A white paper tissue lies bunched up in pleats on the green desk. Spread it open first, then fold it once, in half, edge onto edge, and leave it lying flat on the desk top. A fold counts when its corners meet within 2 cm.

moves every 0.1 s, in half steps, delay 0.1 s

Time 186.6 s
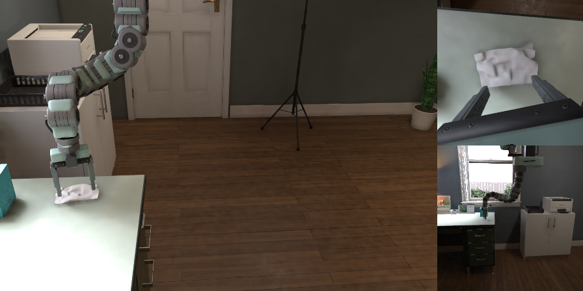C529 R390693518503600492590501543093e378624577

R514494524502430504500
R514494522502430504460e496486504
R514494524504430504462
R512494524504430504460
R514494524504430502468
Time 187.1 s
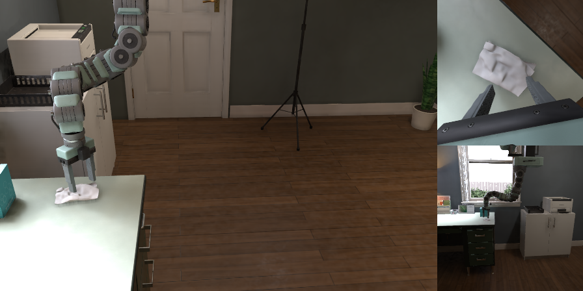C529 R393691523503600496553502585070e376621579

R512496524504430502465
R512494522502430504500
R512494522502432504478
R512496518502446502500
R508498510502464502500
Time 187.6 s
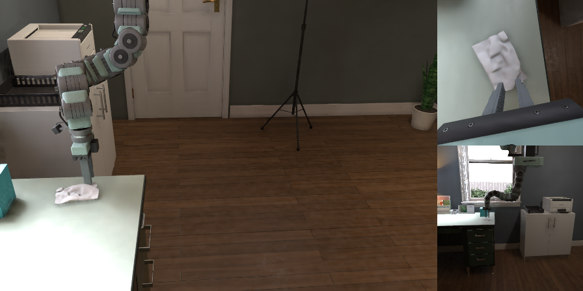C529 R397689530501600499486501599021e376619581

R504498506502482500500
hold
hold
hold
R502512502
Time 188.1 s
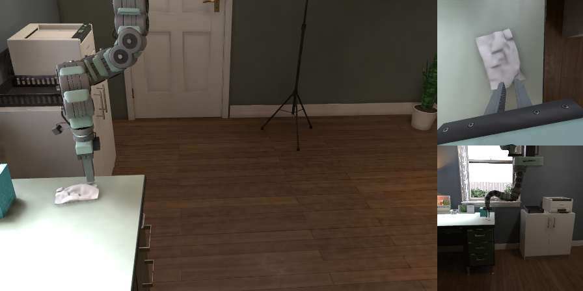C529 R398689531501600500475500597021e377619581

R504522506
R506530508
R506532508
R506530506
R504526504
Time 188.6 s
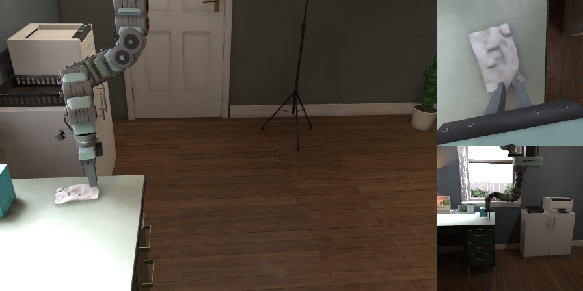C529 R399696533501600501475500597021e378622582

R502522500
R500520500
R500514500
R500510500
hold
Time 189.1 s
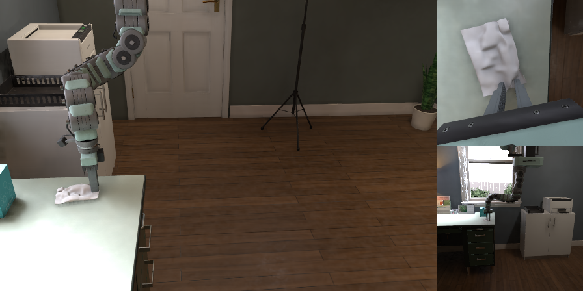C529 R399701533501600500475500597021e379625583

R500502502500500502504
R498500502
R498500504500500500509
R498500506
R500500506500500500509
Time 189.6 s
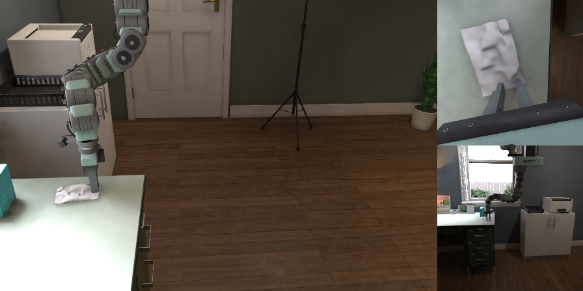C529 R399701533500600500475500597029e379625584

R500500504
R498500504
hold
hold
hold
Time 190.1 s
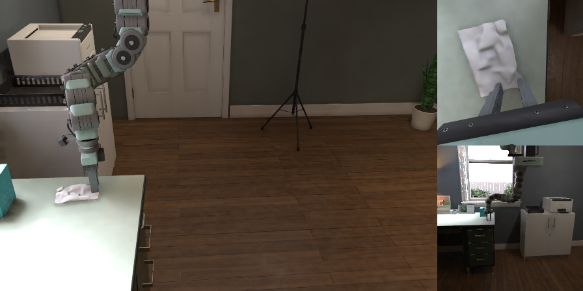C529 R399701534500600500475500597034e379625585

R500490500
R500478500500500500505
R498470498500504500500
R498470496500510498512
R492472490498528496500
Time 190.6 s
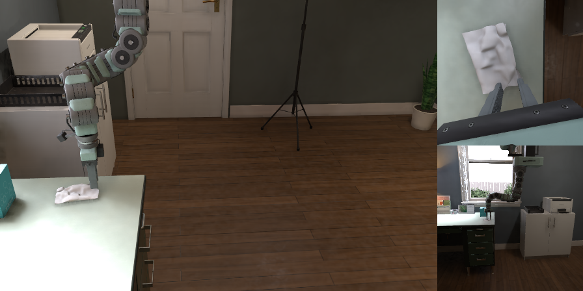C529 R399696534500600500477500597034e378623585

R488478486498544496523
R484480482498556494500
R482482480496562494517
R480482478496564494500
R482482478496564494516e488492500
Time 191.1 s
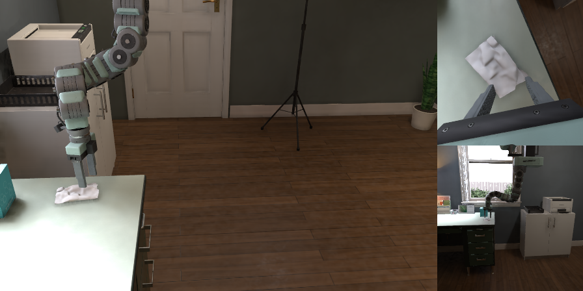C529 R395691530504600496516503599067e375622584

R480482476496564494500e486486502
R480484478496564494515e488490502
R480484480496564494500e490496502
R482484482496560494508
R484488484496546496500
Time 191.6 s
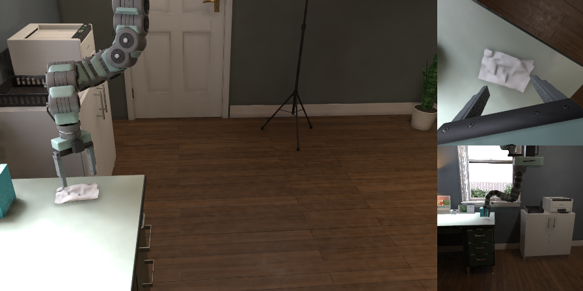C529 R390686524505599489573504569098e372620584

R490492488498532498500e496492500
Re496488500
R498498498500504500500
hold
hold
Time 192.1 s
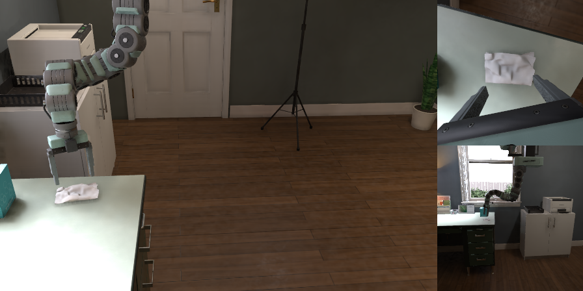C529 R388684522504599487585503553100e371619584

R494484516494500498505
R489468534488500496500
R483458550486500494500
R483452554484500492509
R481448558482500494500
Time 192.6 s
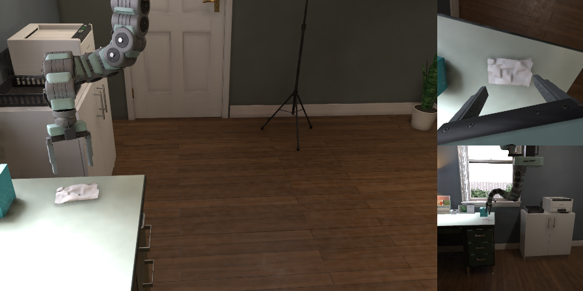C529 R385677530506598479585506552106e366617594

R481452558484500494500
R487464544488498494500e479488572
R490476530492498494500e483484552
R496488516e488484528
hold
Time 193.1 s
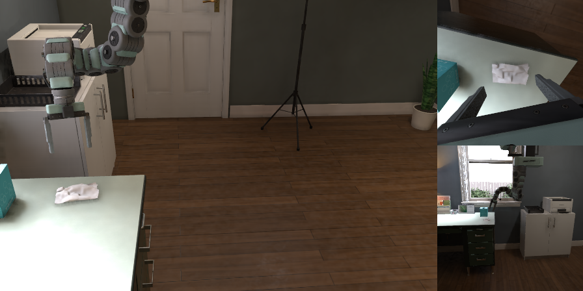C529 R382667541509594467585509552109e360613615

hold
hold
hold
hold
hold
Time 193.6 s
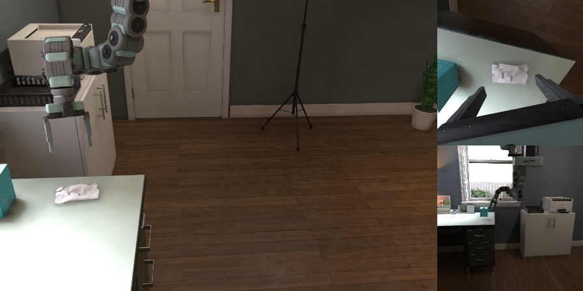C529 R382667541510594467585509552109e359612616

hold
hold
hold
hold
hold
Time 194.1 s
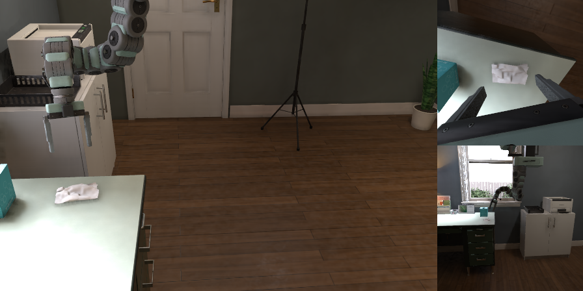C529 R382667541510594467585509552109e359612616

hold
hold
hold
hold
hold
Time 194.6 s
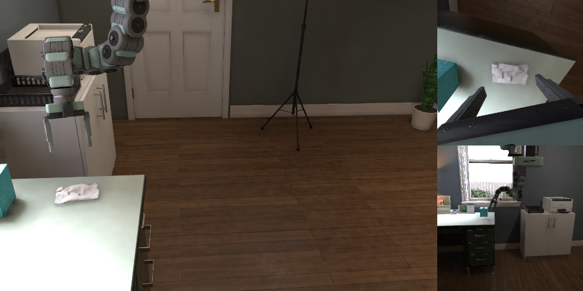C529 R382667541510594467585509552109e359612616

done
